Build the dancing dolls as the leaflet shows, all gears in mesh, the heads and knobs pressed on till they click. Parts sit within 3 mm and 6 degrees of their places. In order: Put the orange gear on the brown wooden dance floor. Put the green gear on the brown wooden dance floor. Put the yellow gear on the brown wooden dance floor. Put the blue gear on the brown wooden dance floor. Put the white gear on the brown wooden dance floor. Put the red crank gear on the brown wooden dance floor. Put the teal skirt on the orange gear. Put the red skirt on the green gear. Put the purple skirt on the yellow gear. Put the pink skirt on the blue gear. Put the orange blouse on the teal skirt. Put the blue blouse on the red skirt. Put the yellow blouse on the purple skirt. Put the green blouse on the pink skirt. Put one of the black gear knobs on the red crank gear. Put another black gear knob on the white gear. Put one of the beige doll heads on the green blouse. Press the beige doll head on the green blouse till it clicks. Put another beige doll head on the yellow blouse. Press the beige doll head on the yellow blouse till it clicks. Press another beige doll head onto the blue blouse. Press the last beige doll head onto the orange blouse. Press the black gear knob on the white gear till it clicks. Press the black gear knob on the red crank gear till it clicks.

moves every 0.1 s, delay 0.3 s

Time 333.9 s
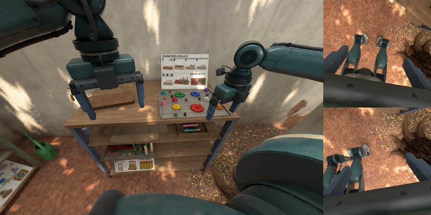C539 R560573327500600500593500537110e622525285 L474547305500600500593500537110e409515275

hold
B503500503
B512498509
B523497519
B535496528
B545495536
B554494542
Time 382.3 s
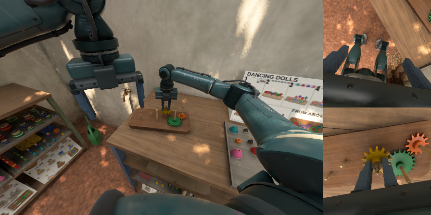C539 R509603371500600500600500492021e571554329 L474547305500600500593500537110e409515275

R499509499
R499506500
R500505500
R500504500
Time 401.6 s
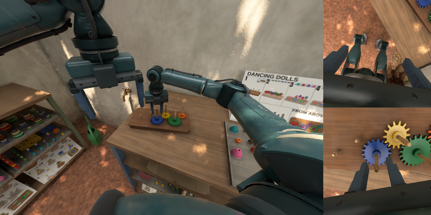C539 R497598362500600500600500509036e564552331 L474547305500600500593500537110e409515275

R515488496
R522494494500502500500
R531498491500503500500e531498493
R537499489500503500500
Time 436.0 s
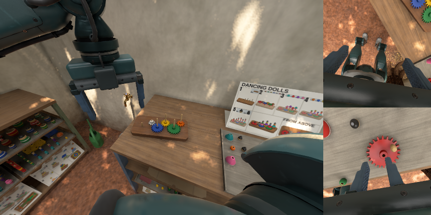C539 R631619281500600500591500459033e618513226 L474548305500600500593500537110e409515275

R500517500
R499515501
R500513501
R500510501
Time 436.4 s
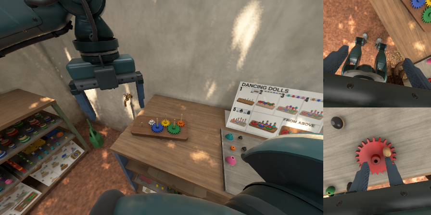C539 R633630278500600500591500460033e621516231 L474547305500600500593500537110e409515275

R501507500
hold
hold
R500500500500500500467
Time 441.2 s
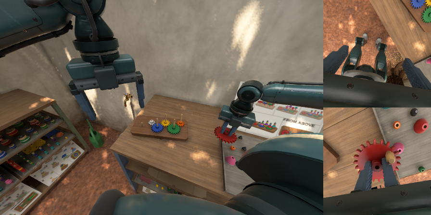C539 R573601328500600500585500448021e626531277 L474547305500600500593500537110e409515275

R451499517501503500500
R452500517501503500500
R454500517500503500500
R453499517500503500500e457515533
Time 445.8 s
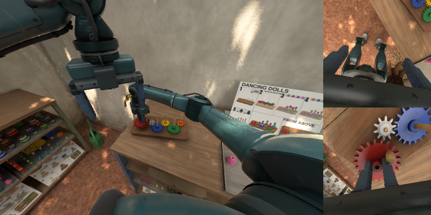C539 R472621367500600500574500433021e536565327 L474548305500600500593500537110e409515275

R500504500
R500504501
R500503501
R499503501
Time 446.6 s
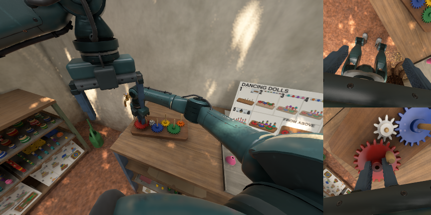C539 R472624367500600499574500433021e535566327 L474547305500600500593500537110e409515275

R500502500
R501503501
R501504501
R501504501
R501504501
hold
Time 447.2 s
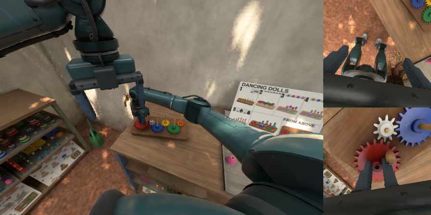C539 R472625367500600499574500433021e536566327 L474548305500600500593500537110e409515275

hold
hold
R501502501
R501504501
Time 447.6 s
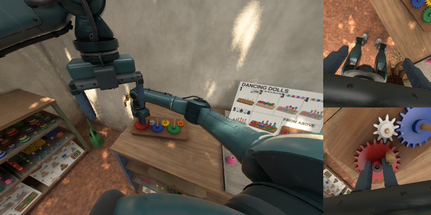C539 R472626367499600499575500433021e536567327 L474547305500600500593500537110e409515275

R501505501
R501505501
R501505501
R501504500
R501504501
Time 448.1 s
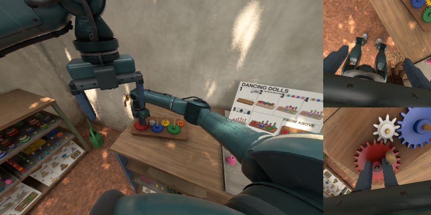C539 R472628367499600499574500433021e535568326 L474547305500600500593500537110e409515275

R500503501
hold
hold
R501502501500500500514
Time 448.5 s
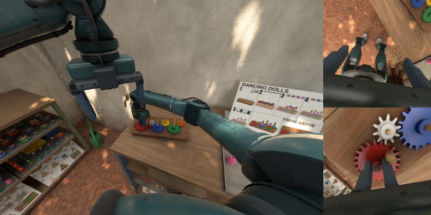C539 R472629367500600500574500433021e535568326 L474547305500600500593500537110e409515275

R501502501500500500511
R501502500
hold
hold
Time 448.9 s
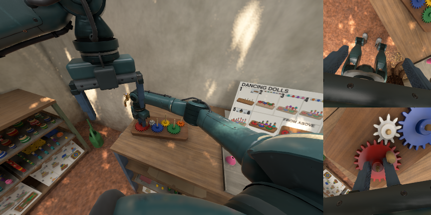C539 R472629367500600500574500433032e535568326 L474548305500600500593500537110e409515275

hold
R500498500
R500494500500499500505
R500486500500497500500
R500478500500496500503
R500471500500495500500
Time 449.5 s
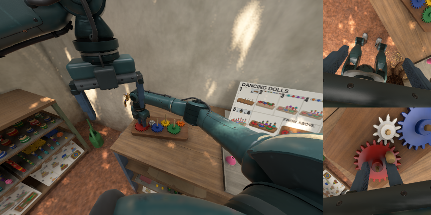C539 R472628367500600500575500434032e535568326 L474548305500600500593500537110e409515275

R500467500500494500500e504483506
R499466500500493500500
R499468499500492500500
R501474499500493500500
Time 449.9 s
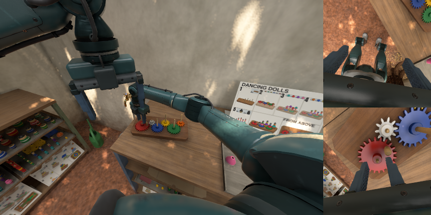C539 R472619367500600500579500438035e536565327 L474547305500600500593500537110e409515275

R506480499500494500503
R515487498500493500500
R525494496499492500500
R535498494499490500500
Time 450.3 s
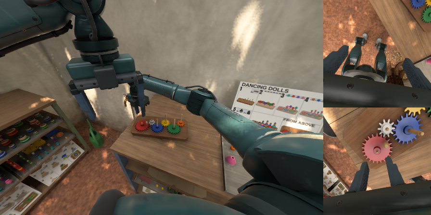C539 R473605367500600500585500448038e538557330 L474547305500600500593500537110e409515275

R542499492500488500503
R547500492500486500500e550501499
R550501492499484500500
R551500493499482500500
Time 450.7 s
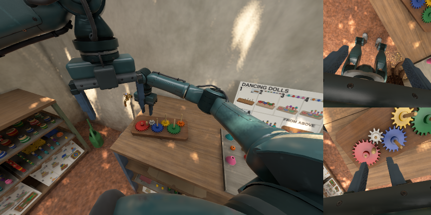C539 R485603365500600500591500459041e549558331 L474547305500600500593500537110e409515275

R551501493499482499504
R549501494500483499500
R547501495500483500500
R547502494499482500500
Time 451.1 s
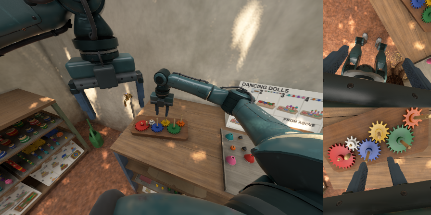C539 R509603361500600500599500486045e575558327 L474547305500600500593500537110e409515275

R547502494499482499503
R547502493500483500500e539490477
R547504492500483500500
R547505491500483499500
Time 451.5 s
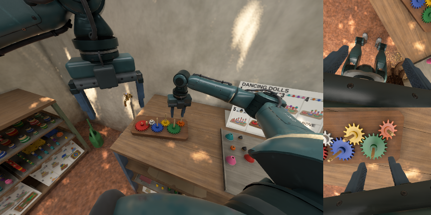C539 R529604358500600500599500512048e593557319 L474547305500600500593500537110e409515275

R547506491500482499504
R549506492500483500500
R551506492499484500500
R551507493499484500500
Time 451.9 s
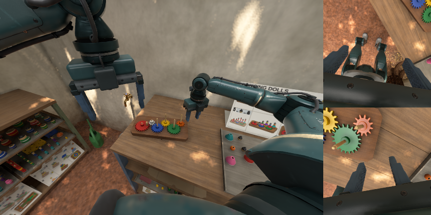C539 R550606354500600500593500537052e608553307 L474548305500600500593500537110e409515275

R550508494500484500504
R550508494500486500500
R550507494500488500500
R549507494500489499500
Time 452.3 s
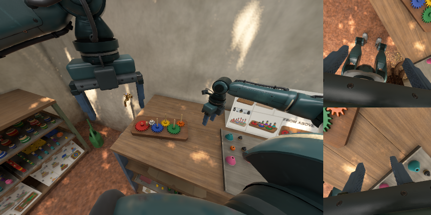C539 R571609351500600500581500558056e619546293 L474548305500600500593500537110e409515275

R545508494500490499500
R538513495500493500500
R533518496500496500505
R523523498
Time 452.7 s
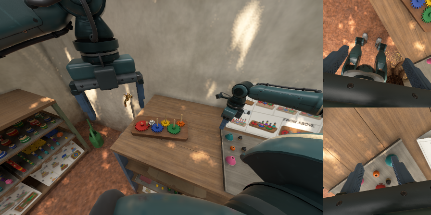C539 R592613348500600500571500571056e624540283 L474548305500600500593500537110e409515275

R514528499
R506528499500500500497
R502525499
R501520500
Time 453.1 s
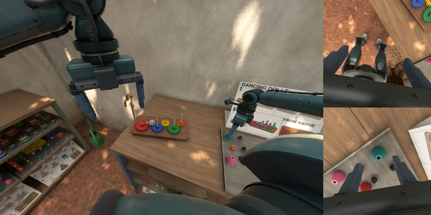C539 R602622347500600500568500573061e625538281 L474548305500600500593500537110e409515275

R501517500
R500515500
R500513500
R499510500
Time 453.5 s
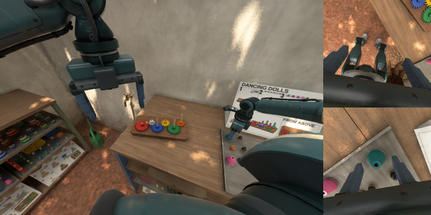C539 R603631346500600500568500573058e624540283 L474548305500600500593500537110e409515275

R499507500
hold
hold
R500500500500500500492
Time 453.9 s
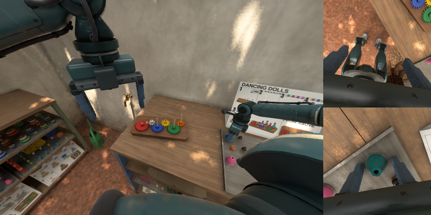C539 R603636346500600500568500573058e624542285 L474548305500600500593500537110e409515275

hold
R500500500500500500492
hold
R500500500500500500492
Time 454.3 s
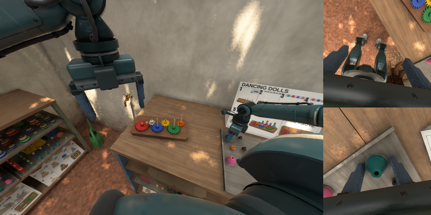C539 R603636346500600500568500573050e623543285 L474548305500600500593500537110e409515275

hold
hold
hold
R500496500500500500492
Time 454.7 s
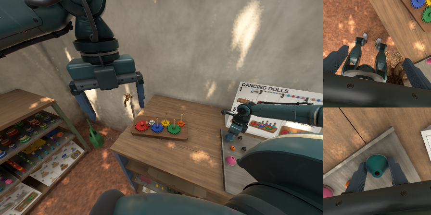C539 R603636346500600500568500573043e623543285 L474548305500600500593500537110e409515275

R499492500500501500500
R499485500500502500500
R499479500500503500500
R500470501500504500500
R500462501500506500500e505494488
R495462502500507500500
